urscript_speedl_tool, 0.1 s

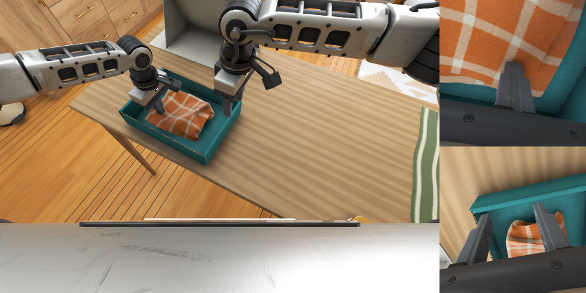R 34 389 321, 0 100 0, -49 0 -87, 50. L -194 501 388, 0 100 1, -49 1 -87, 0. Base. Head 0 63. Camera 521, 0 89 45, 100 0 0

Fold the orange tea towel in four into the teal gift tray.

speedl(in_tool([0.000, 0.000, 0.000, 0.00, 0.00, 0.00]), a=5) # right
rq_move(139) # right
speedl(in_tool([-0.003, 0.016, 0.000, 0.00, 0.00, 0.00]), a=5) # left
rq_move(255) # left
set_base([0.000, 0.000, 0.00])
set_head([0.00, 0.00])
